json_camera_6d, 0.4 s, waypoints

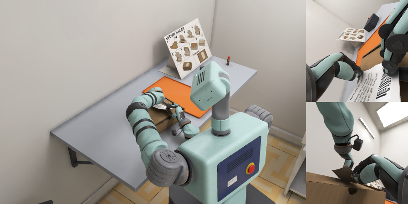R 80 40 1650, -66 -15 74, 14 -99 -7, 0, tips 13 36 103, 17 45 104, 3 46 104. L 25 -4 1729, -13 56 82, -23 79 -57, 0, tips 11 -41 102, 18 -38 104, 4 -39 104. Base. Camera 1098, 0 -81 -59
{"right": {"position": [0.080, 0.040, 1.650], "rotation": [-0.737, -0.055, -0.673, 0.139, -0.988, -0.071], "gripper": 0.000, "thumb": [0.013, 0.036, 0.103], "index": [0.017, 0.045, 0.104], "middle": [0.003, 0.046, 0.104]}, "left": {"position": [0.025, -0.004, 1.729], "rotation": [0.966, 0.258, -0.026, -0.226, 0.790, -0.571], "gripper": 0.000, "thumb": [0.011, -0.041, 0.102], "index": [0.018, -0.038, 0.104], "middle": [0.004, -0.039, 0.104]}, "base": [0.000, 0.000, 0.000]}

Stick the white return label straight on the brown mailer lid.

{"right": {"position": [0.080, 0.040, 1.650], "rotation": [-0.737, -0.055, -0.673, 0.139, -0.988, -0.072], "gripper": 0.000, "thumb": [0.014, 0.043, 0.100], "index": [0.017, 0.040, 0.102], "middle": [0.003, 0.045, 0.103]}, "left": {"position": [0.045, 0.012, 1.715], "rotation": [0.965, 0.259, -0.025, -0.227, 0.789, -0.571], "gripper": 0.000, "thumb": [0.018, -0.071, 0.081], "index": [0.015, -0.017, 0.090], "middle": [0.005, -0.029, 0.098]}, "base": [0.000, 0.000, 0.000]}
